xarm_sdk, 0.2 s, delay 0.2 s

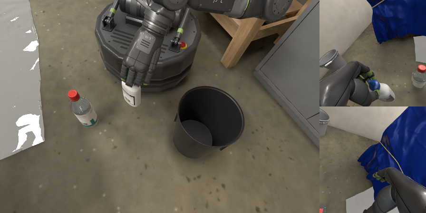R 555 -198 618, 0 0 -100, 100 0 0, 96, tips 15 -12 123, 21 106 124, 4 106 125, -13 107 122, -28 104 102. L 439 106 414, 0 -21 -98, -100 0 0, 21, tips 15 -29 124, 21 -66 126, 4 -65 125, -12 -59 122, -28 -62 109. Camera 720 256 807, -48 -9 -87, -33 94 8
right.set_servo_cartesian([554.8, -197.9, 618.2, 179.9, 0.1, 90.0])
right.set_gripper_position(850)
right.move_thumb(14.9, -12.0, 123.1)
right.move_index(21.1, 105.6, 124.2)
right.move_middle(3.9, 106.3, 125.3)
right.move_ring(-12.6, 106.7, 121.6)
right.move_little(-28.2, 104.4, 102.2)
left.set_servo_cartesian([438.9, 105.7, 413.7, 179.9, -12.3, -90.0])
left.set_gripper_position(189)
left.move_thumb(15.0, -29.0, 123.8)
left.move_index(21.1, -66.1, 125.7)
left.move_middle(3.7, -64.7, 125.0)
left.move_ring(-12.1, -59.2, 121.7)
left.move_little(-27.9, -61.8, 109.2)

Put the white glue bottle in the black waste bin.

right.set_servo_cartesian([554.6, -197.5, 618.5, 179.9, 0.2, 90.0])
left.set_servo_cartesian([447.7, 185.8, 453.0, 179.8, -12.2, -89.9])
left.set_gripper_position(61)
left.move_thumb(17.8, -48.8, 117.1)
left.move_index(20.2, -51.2, 120.8)
left.move_middle(4.1, -59.1, 123.1)
left.move_ring(-12.1, -60.0, 121.7)
left.move_little(-27.8, -62.6, 109.2)
